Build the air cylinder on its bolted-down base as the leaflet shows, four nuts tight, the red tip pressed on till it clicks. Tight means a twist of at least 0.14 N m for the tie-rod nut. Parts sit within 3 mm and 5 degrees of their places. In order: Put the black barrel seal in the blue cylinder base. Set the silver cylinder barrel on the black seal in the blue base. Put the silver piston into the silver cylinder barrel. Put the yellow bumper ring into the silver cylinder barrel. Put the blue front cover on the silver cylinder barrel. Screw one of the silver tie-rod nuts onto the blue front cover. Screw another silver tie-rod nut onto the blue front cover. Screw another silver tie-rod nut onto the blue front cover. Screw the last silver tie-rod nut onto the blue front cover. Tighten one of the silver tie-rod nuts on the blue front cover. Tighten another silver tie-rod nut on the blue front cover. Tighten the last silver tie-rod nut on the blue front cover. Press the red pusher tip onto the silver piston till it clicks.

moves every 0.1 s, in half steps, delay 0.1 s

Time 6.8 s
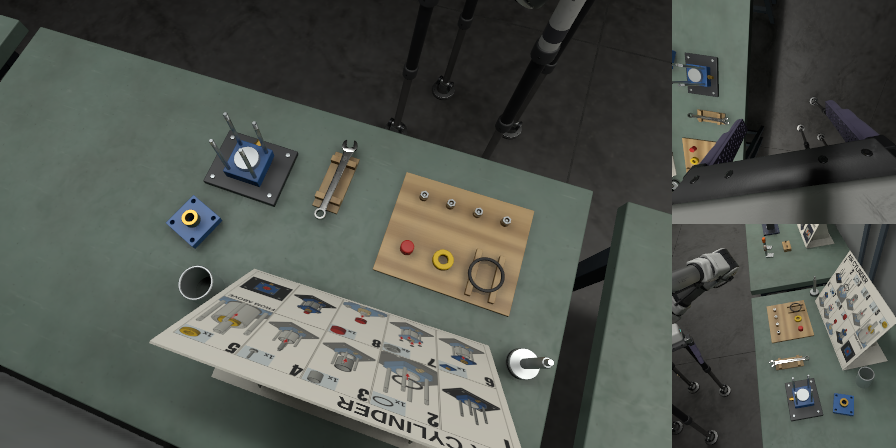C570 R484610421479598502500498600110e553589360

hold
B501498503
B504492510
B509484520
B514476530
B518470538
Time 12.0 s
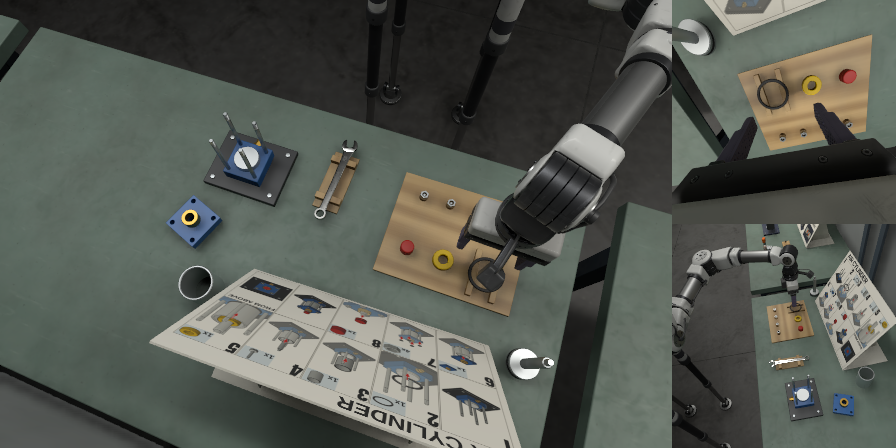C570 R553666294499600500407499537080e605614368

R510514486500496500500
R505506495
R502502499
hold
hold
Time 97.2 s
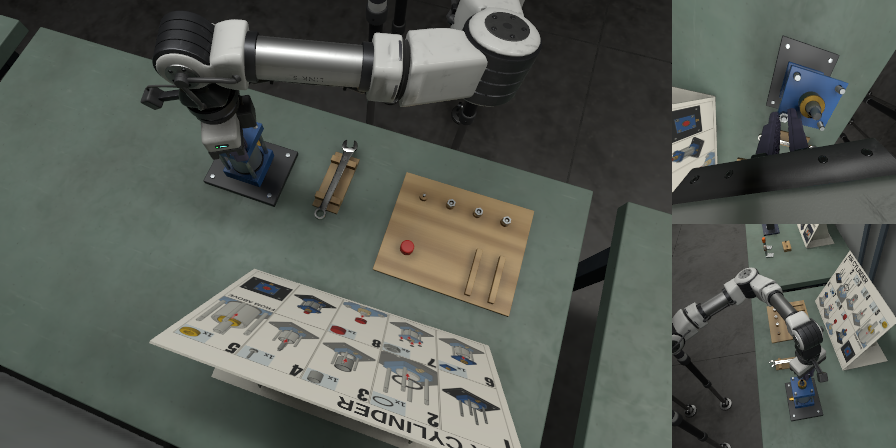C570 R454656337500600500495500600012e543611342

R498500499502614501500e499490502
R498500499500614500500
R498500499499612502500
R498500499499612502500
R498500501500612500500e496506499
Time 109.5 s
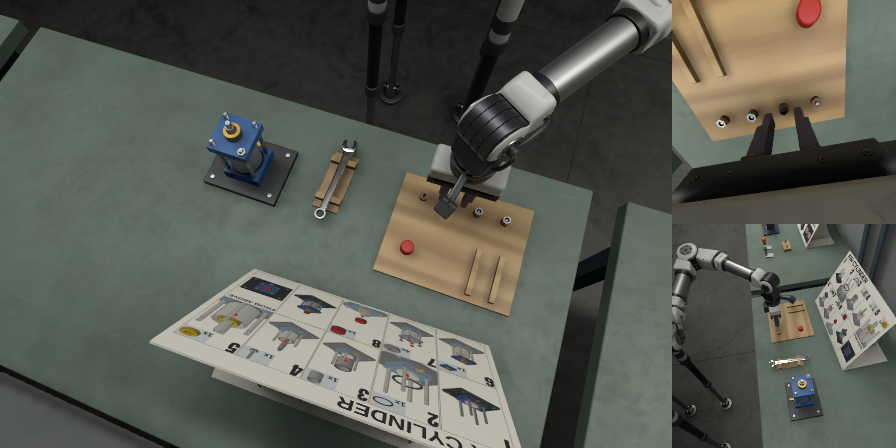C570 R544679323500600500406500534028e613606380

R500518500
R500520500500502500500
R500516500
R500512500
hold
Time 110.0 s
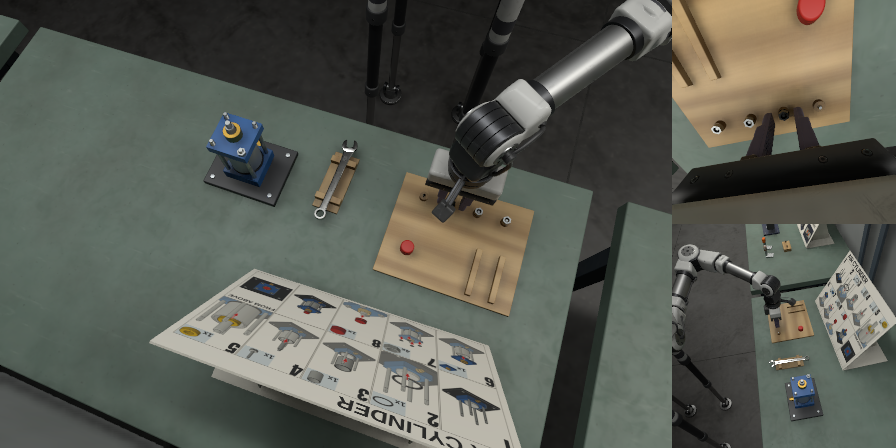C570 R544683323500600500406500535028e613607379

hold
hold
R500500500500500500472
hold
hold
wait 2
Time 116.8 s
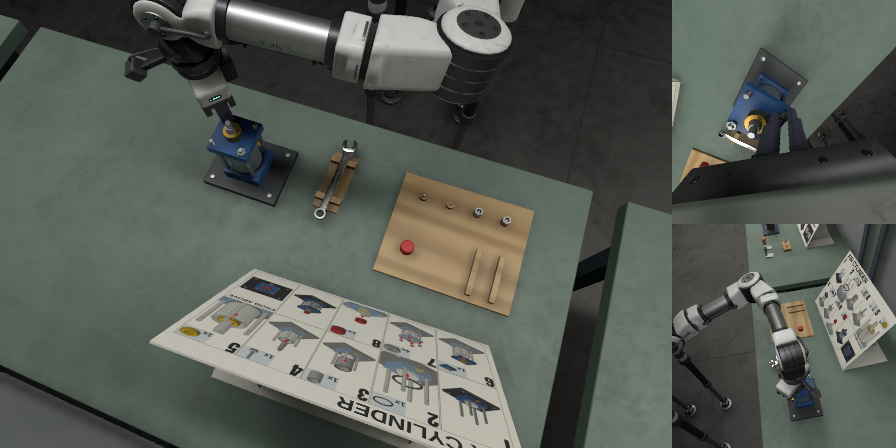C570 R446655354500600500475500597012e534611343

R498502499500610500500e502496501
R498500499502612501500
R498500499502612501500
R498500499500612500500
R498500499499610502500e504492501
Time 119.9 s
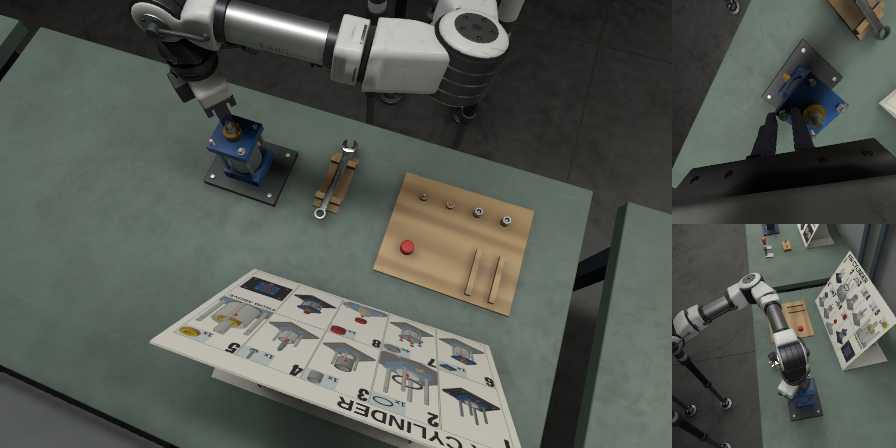C570 R445655354500600500558500419020e534609343

R500502500500386500500
R500500500500386500500
R500500500500388500500e505488503
R500500500500388500500
R500500500500386500500
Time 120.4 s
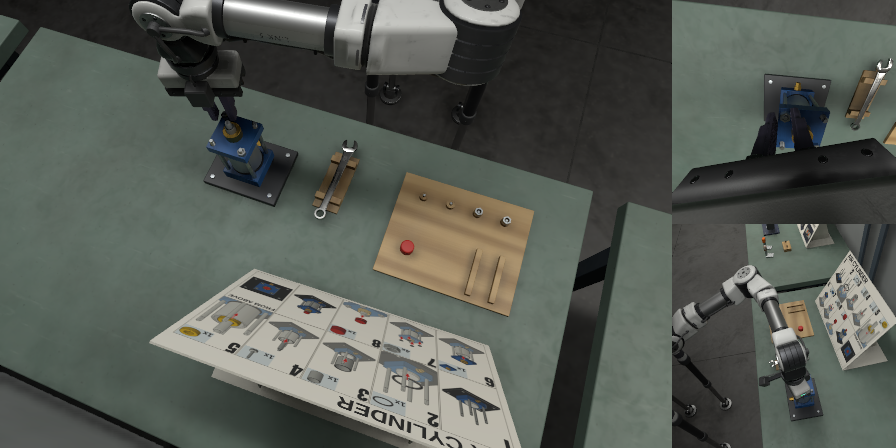C570 R445655354500600500599500515020e535603345

R500498500500386500500
R500500500500388500500
R500502500499388502500e503486505
R500500500499388502500e502504499
R500500500500388500500e501512496
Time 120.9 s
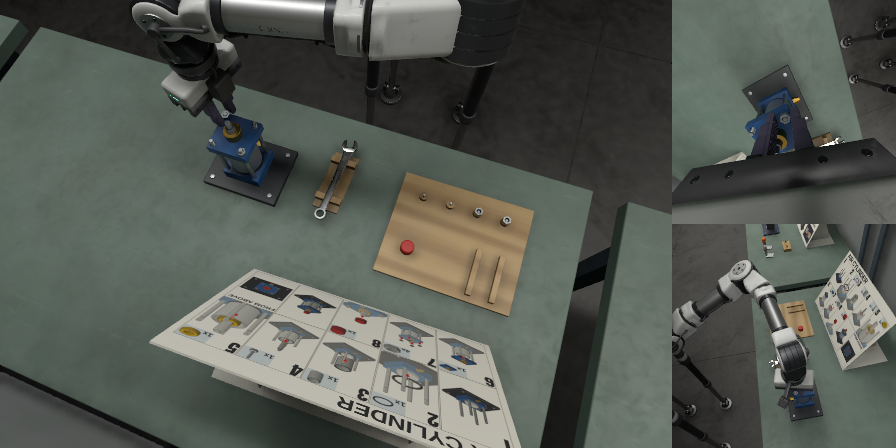C570 R445655354500600500549500587020e536597346

R500500500500388500500
R500500500500386500500e499506498
R500498500500386500500
R500500500500388500500e499494502
R500500500500388500500e500502500
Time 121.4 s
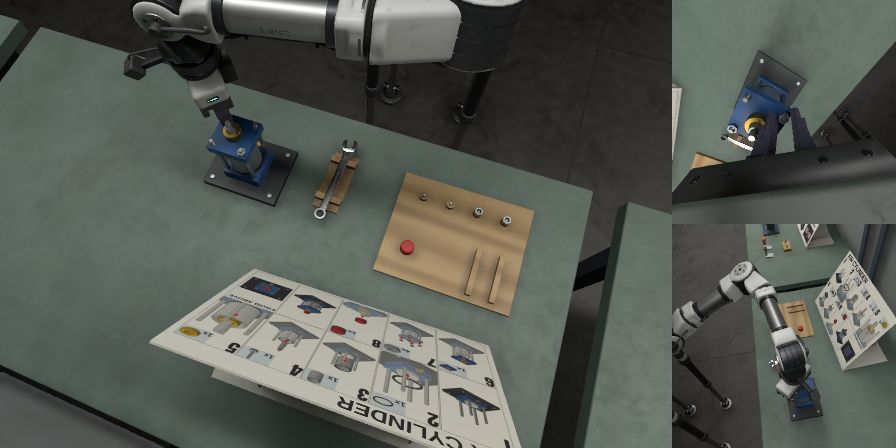C570 R446655354500600500452500588020e536599346

R500500500500388500500e501506498
R500500500500386500500e500498500
R500500500500386500500e499504498
R500500500500388500500
R500500500500388500500e498504499
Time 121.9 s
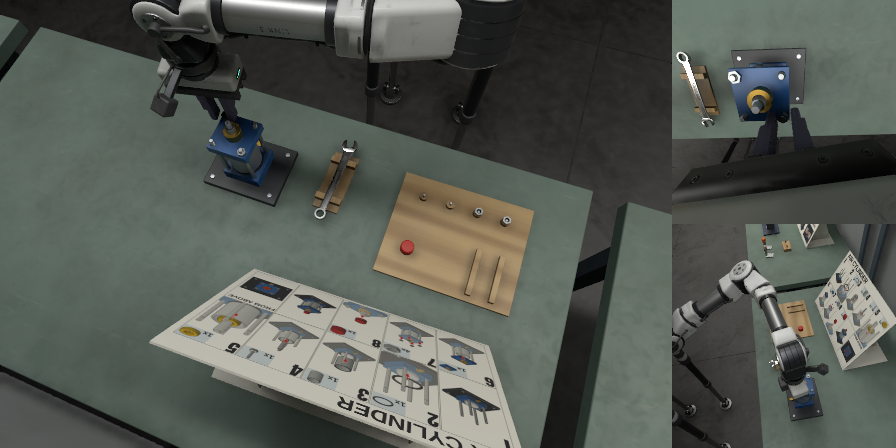C570 R445655354500600500400500506020e536598346

R500498500500394500500e499508498
R500502500500432500500
R500500500500472500480
hold
hold
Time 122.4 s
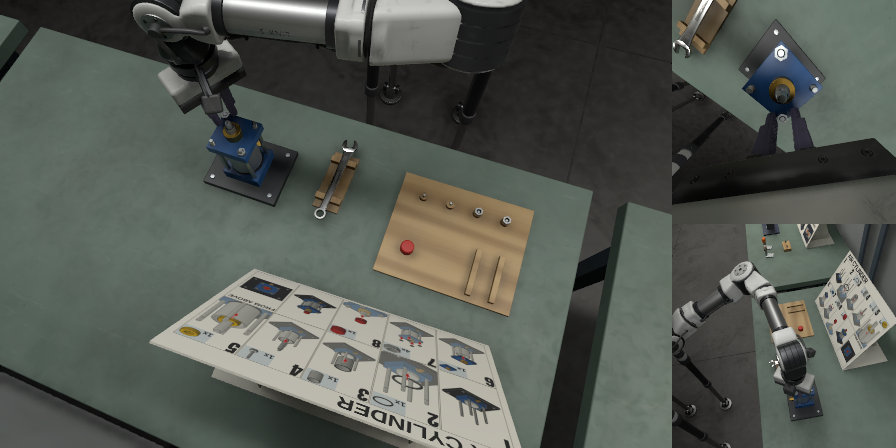C570 R445655354500600500420500440020e536599346

hold
hold
R499500498
R499500498500508500500
R499500498500546500500
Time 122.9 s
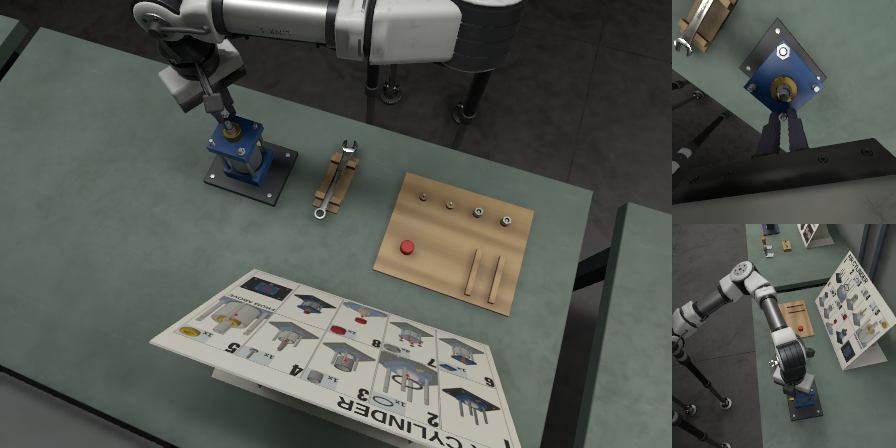C570 R446655354500600501420500440012e536599346

R499500498500586500500
R499500498500608500500
R497500497499614502500
R497500497499614502500
R497500497499614502500
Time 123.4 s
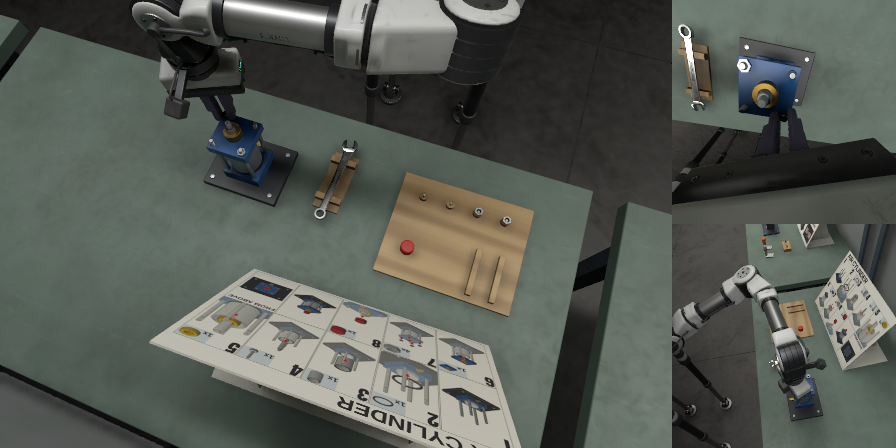C570 R446655354501600501401500516012e535605344

R497500497499614502500e496532493
R497500497499614502500
R495500497499614502500
R495500497501614502500
R494500498501616502500
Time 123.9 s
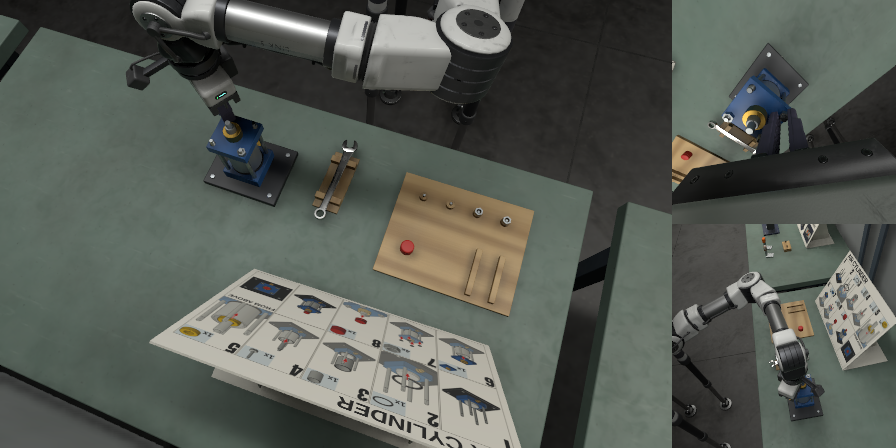C570 R446655354501600500451501587012e534610343

R494500498499616502500e504494501
R494500498499614502500
R494500498501614502500
R494500498501614502500
R494500500501614502500e504492501
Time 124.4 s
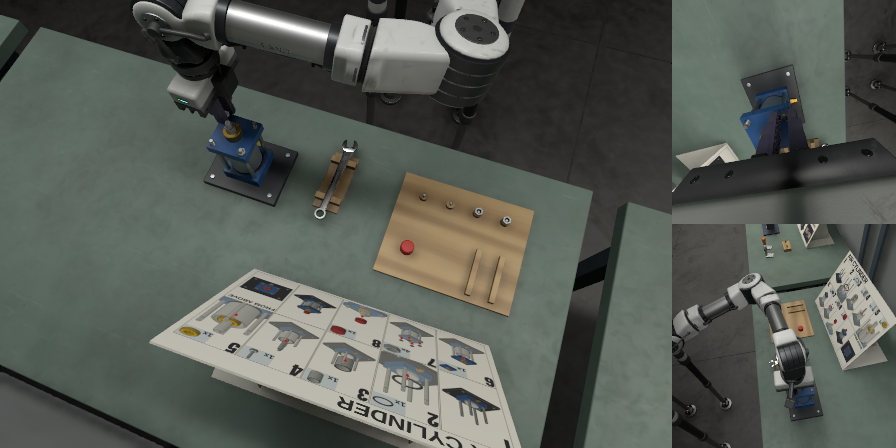C570 R446655354501600500556499583012e534613342

R494500500501614502500
R496500501499614502500e500498500
R496500501499616502500
R496500501502616501500e500500500
R496500501502614501500e501490502
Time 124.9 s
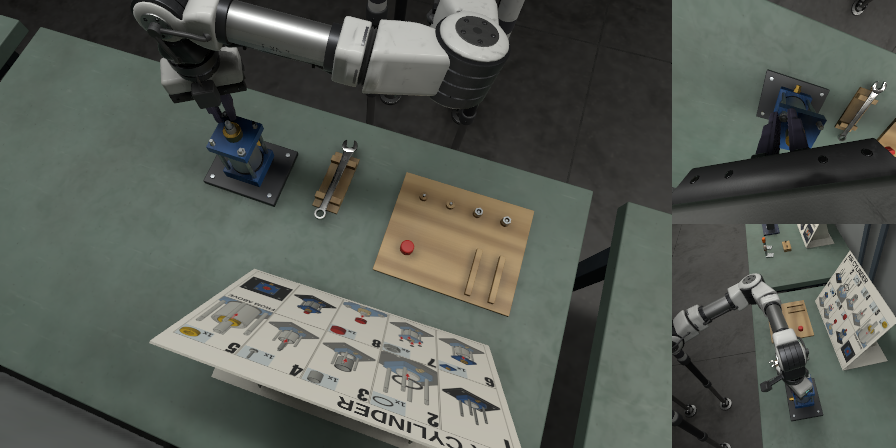C570 R446655354500600500600500507012e534612342

R496500501500614500500
R498500501499614502500
R498500501499614502500
R498500501500616500500
R498500499500608500500
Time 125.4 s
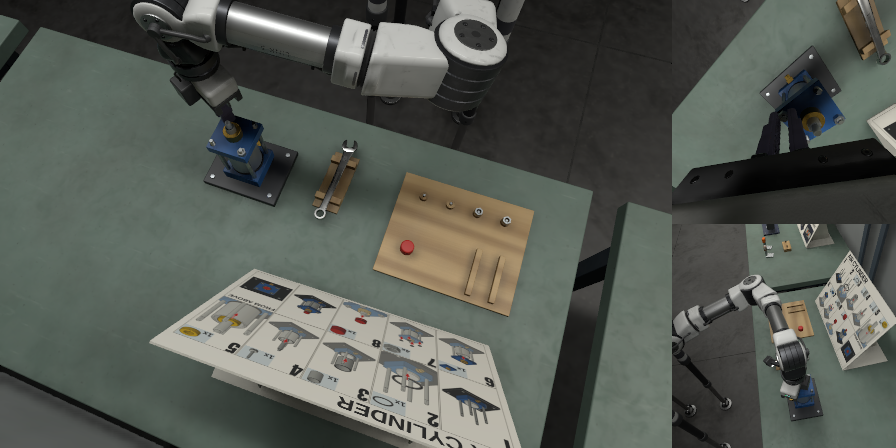C570 R446655354500600500559500419012e534613342

R498500499500570500500
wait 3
R498500499500500500515
R498500499500500500508
hold
hold
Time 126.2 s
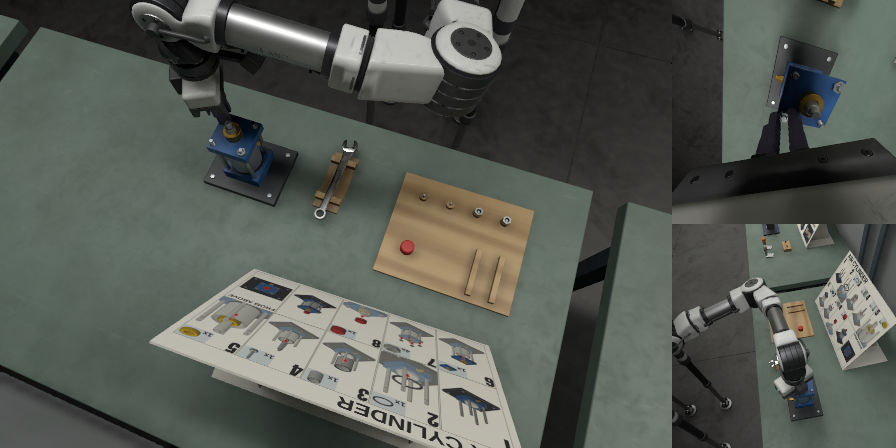C570 R446655354500600500512500401012e533615342

hold
hold
R500500500500476500500
R500500500500434500500
R500500500500400500500
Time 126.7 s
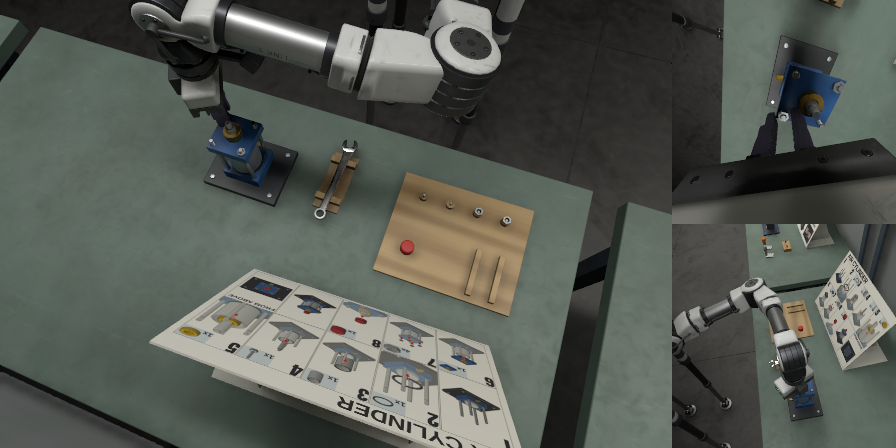C570 R445655354500600500523500403020e533614342

R500500500500388500500
R502500501500388500500
R500500500499388502500
R500500500500386500500
R500500500500386500500
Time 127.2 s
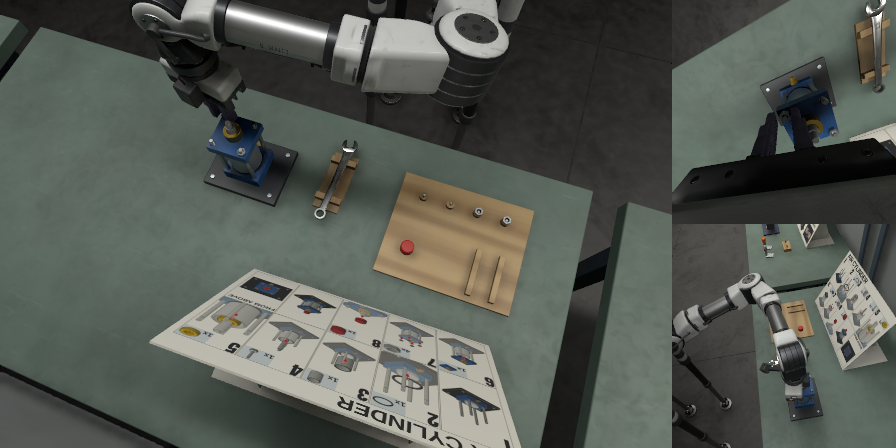C570 R445655354500600500594500466020e534609343

R500500500500388500500
R500500500500388500500
R501500498500386500500
R500500500499386502500
R500500500499388502500
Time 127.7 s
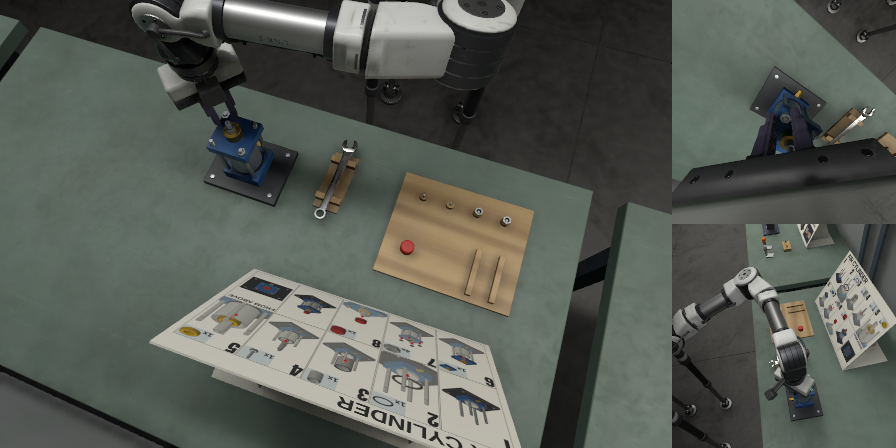C570 R445655354500600500579500562020e535602345

R500500500500388500500
R500500500500388500500
R500500500500388500500e500498500
R502500501500388500500e501508496
R500500500500386500500
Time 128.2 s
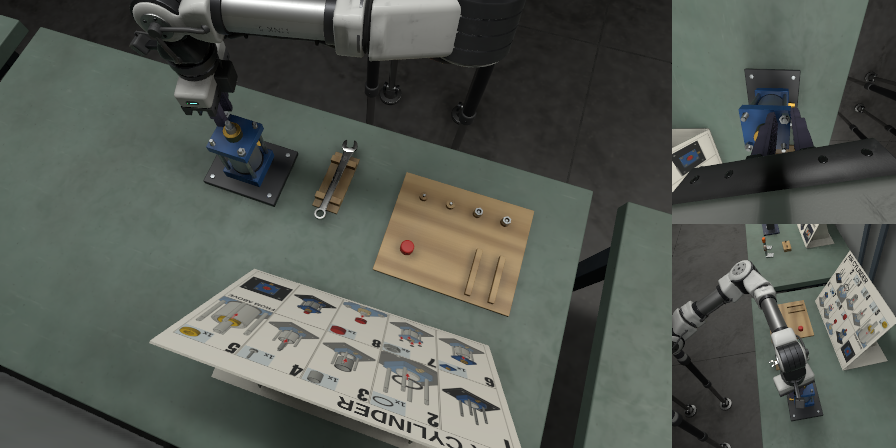C570 R445655354500600500491500600020e536599346

R500500500500386500500e499496502
R500498500500388500500e501506498
R500502500500388500500
R500500500500388500500e501504498
R500498500500386500500e501504498
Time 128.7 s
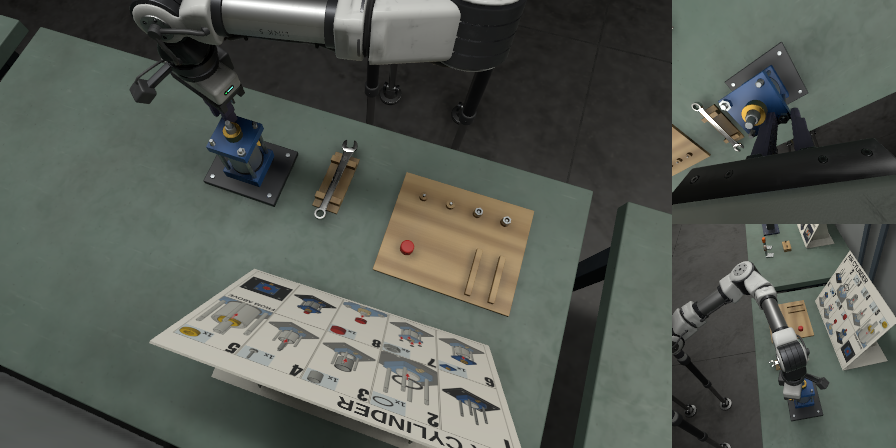C570 R445656354500600500416500554020e536598346

R500500500500386500500e501506498
R500500500498388499500e500502500
R499500502500388500500
R500500500500412500500
R501500498500454500500
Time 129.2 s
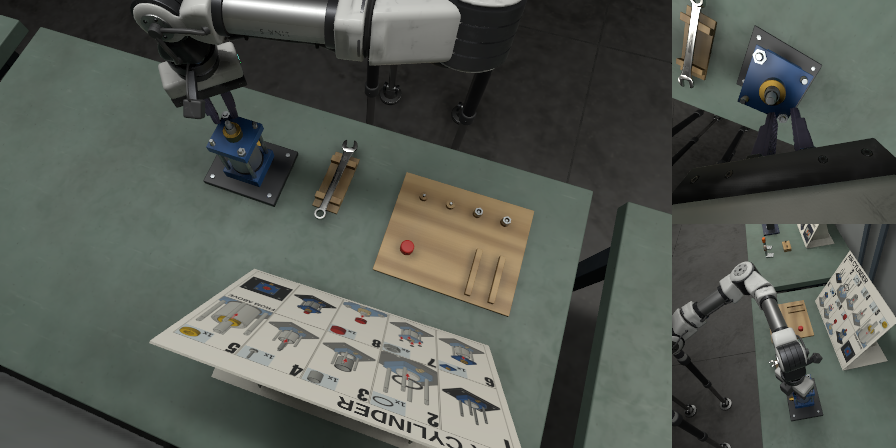C570 R445655354500600500414500450020e536597346

R500500500500486500480
hold
hold
hold
hold
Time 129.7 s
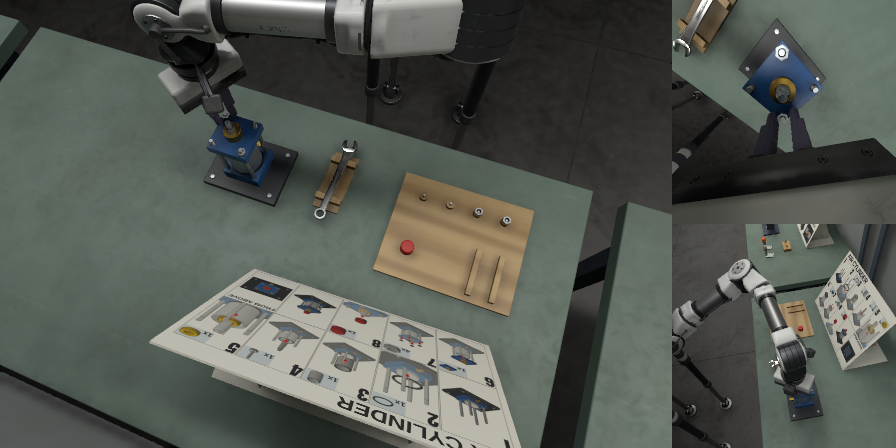C570 R446655354500600501420500440012e536596347

hold
R498500499500524500500
R498500499500568500500e496526491
R498500499499600502500
R497500497499612502500
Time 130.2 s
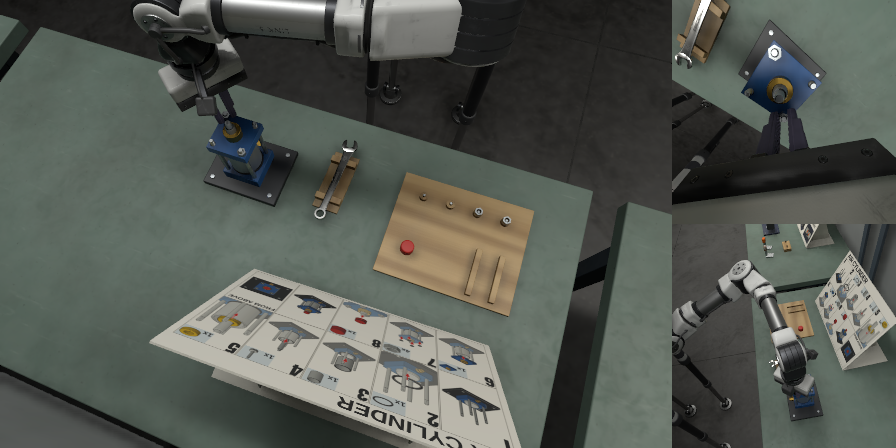C570 R446655354501600500406501466012e536600345

R497500497499614502500
R497500497499616502500
R497500497499614502500
R497500497499614502500
R496500499499614502500
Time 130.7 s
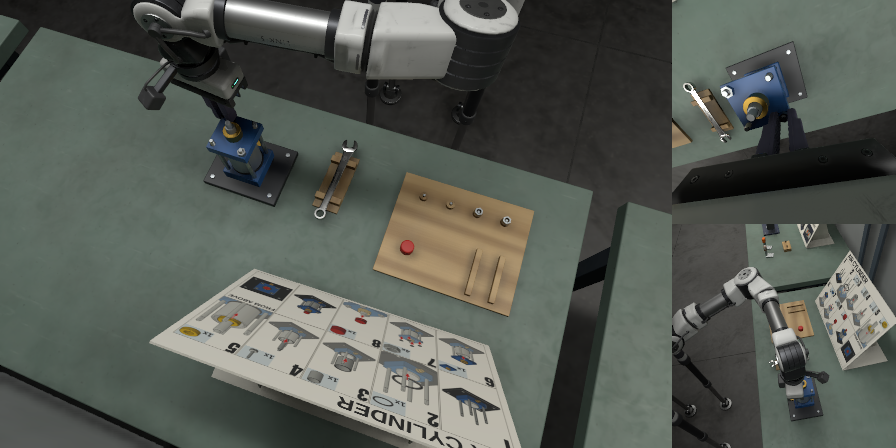C570 R446656354500600500421500561012e535607344

R496500499500614500500
R496500499500614500500
R496500499501616502500
R496500499501616502500
R496500499499614502500e500500500
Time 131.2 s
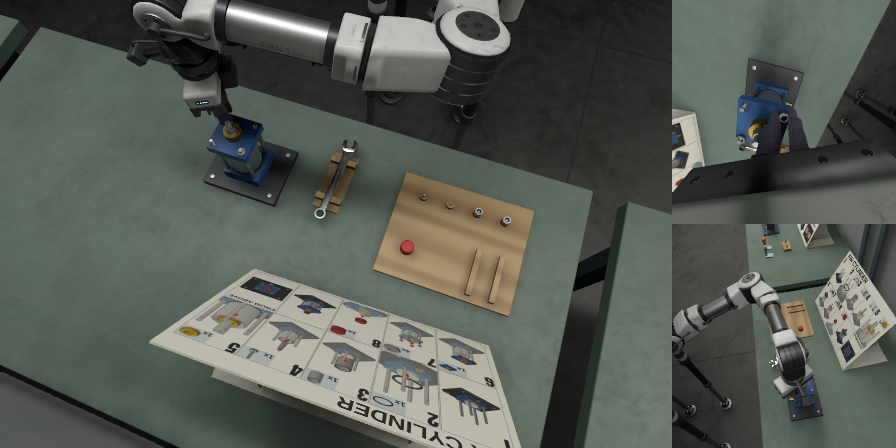C570 R446656354501600500499500600012e534611343

R496500499499614502500
R496500499500614500500
R496500499500614500500
R496500501502614501500e499490502
R496500501501616502500e503484503
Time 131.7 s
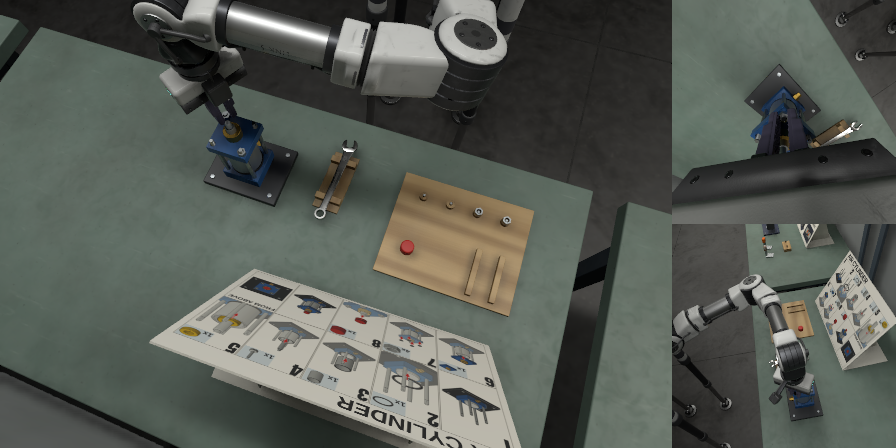C570 R446656354500600500584500554012e534613342

R496500501501616502500
R496500499499614502500
R496500499500614500500e496506499
R496500501500614500500e501486502
R496500501499614502500
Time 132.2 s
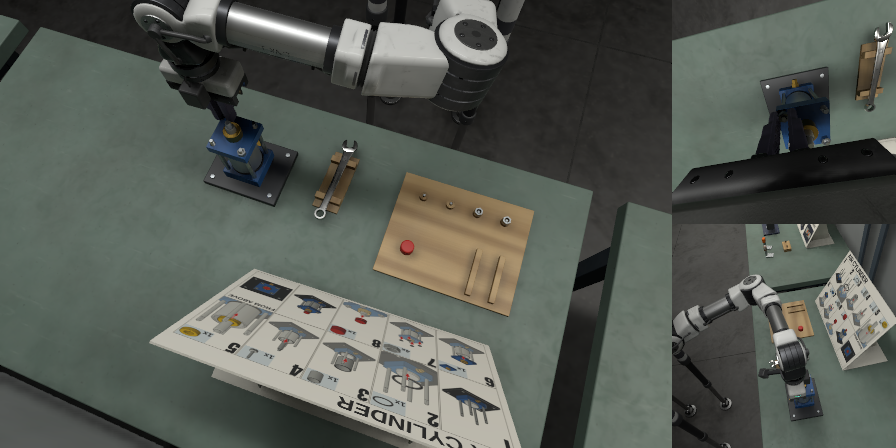C570 R446656354500600500591500458012e534613342

R498500499499616502500
R498500499500616500500
R498500499500590500500
R498500499500548500500
hold
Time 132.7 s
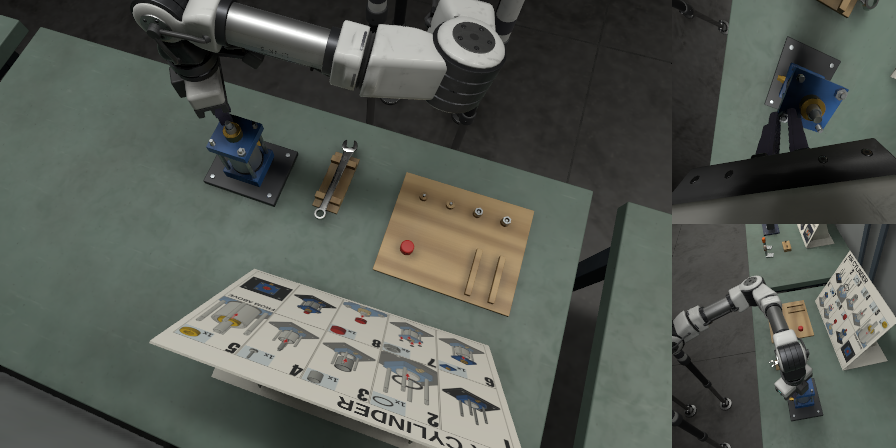C570 R446656354500600500514500401012e534614342

hold
hold
R498500499499500502514
R498500499499500502508
hold
hold
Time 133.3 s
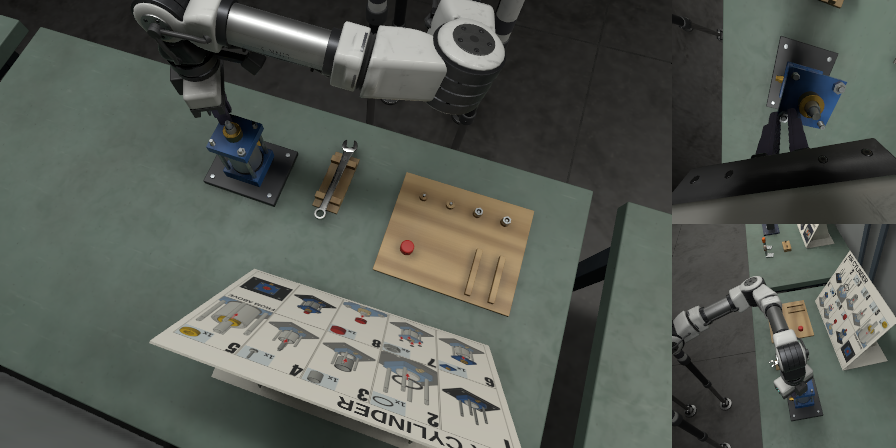C570 R446656354500600500512500401012e534614342

hold
hold
R500500500500476500500
R500500500500434500500
R500500500500400500500
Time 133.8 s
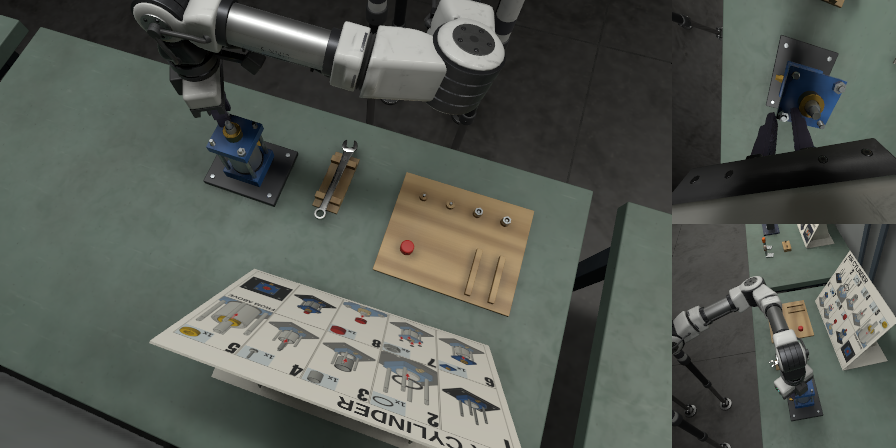C570 R445656354500600500523500403020e534613342

R500500500502388501500
R500500500502388501500
R500500500500388500500
R500500500500386500500
R500500500500386500500
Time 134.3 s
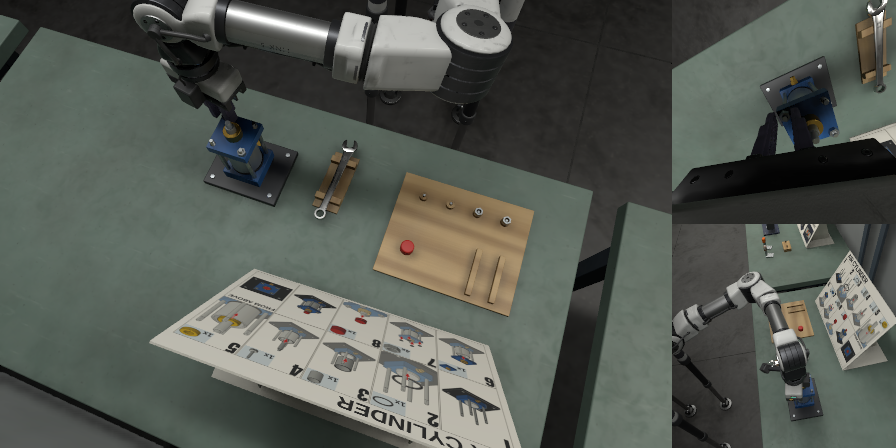C570 R445656354500600500590500456020e535609343

R500500500500388500500
R500500500500388500500
R500500500500388500500
R501500498500386500500
R500500500500386500500
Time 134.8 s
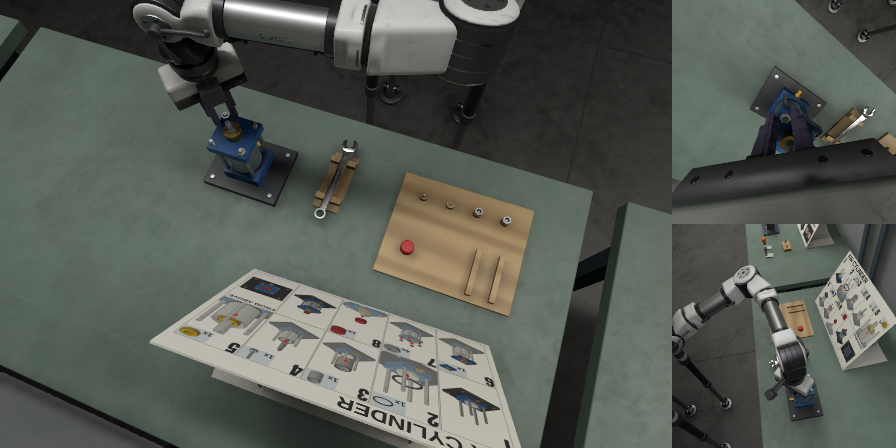C570 R445656354500600500579500561020e535601345

R500500500500388500500
R499500502499388502500e502498501
R500500500499388502500
R500500500500388500500e501506498
R500498500500386500500e499508498
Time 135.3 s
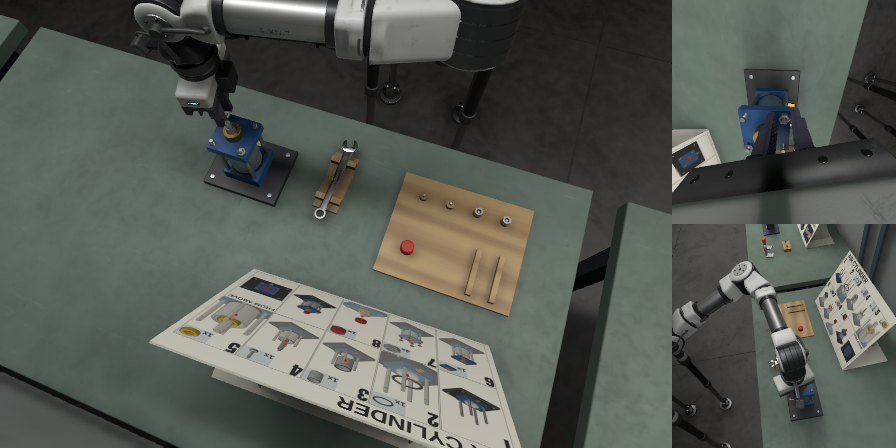C570 R445656354500600500501500600020e536598346

R500500500500386500500
R500500500500388500500e499494502
R500500500500388500500e499504498
R500502500500388500500
R500500500500388500500e501504498
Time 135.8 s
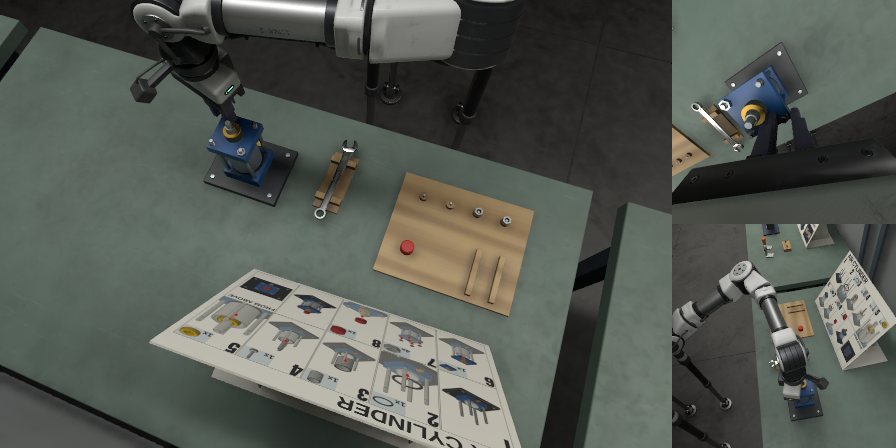C570 R445656354500600500411500545020e536598346

R500498500500386500500e498504499
R500500500500386500500e499498502
R500500500500388500500e498504499
R500500500500412500500
R500502500500454500500e499506498
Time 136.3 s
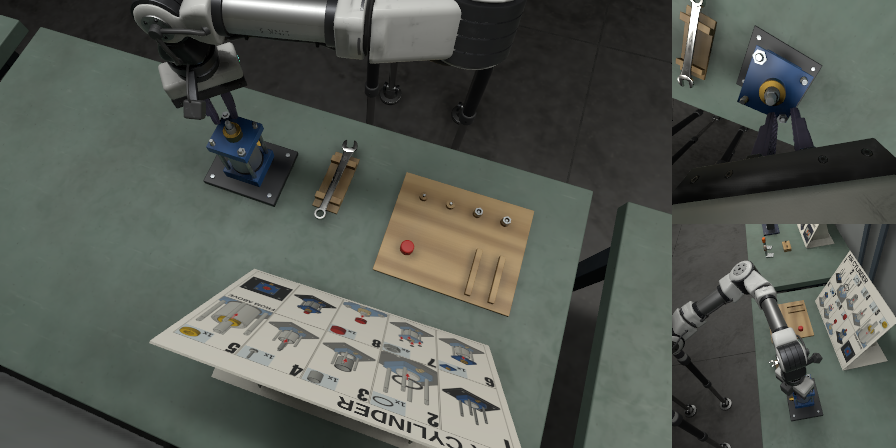C570 R445656354500600500413500450020e536599346

R500500500500486500480
hold
hold
hold
hold
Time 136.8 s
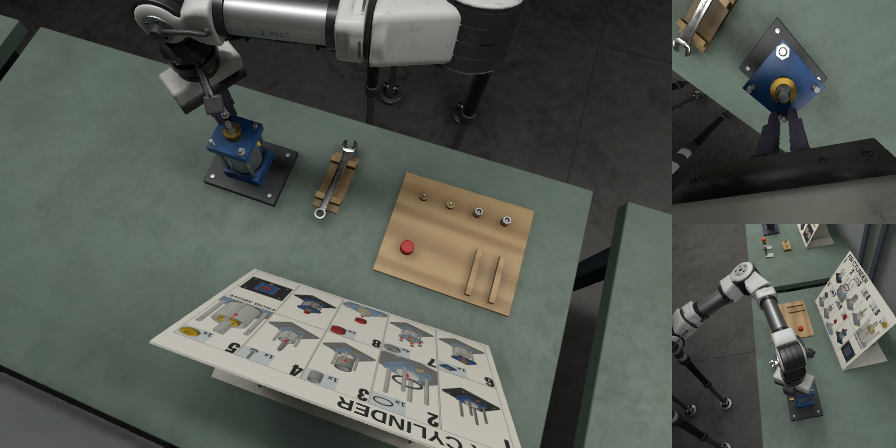C570 R446656354500600501420500440012e536600346

hold
R499500498500524500500
R499500498500568500500
R499500498500600500500
R497500497499612502500
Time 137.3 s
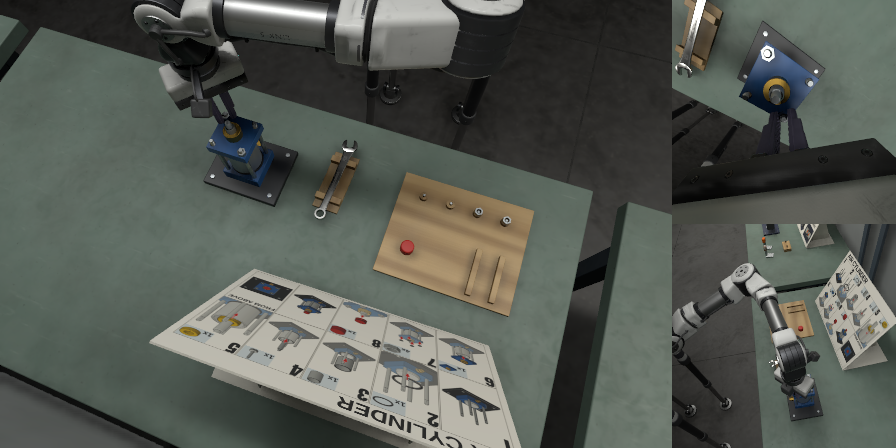C570 R446656354500600501406501466012e536601345

R497500497499614502500
R497500497499614502500
R497500497499614502500
R497500497499614502500
R495500497499616502500e493530494
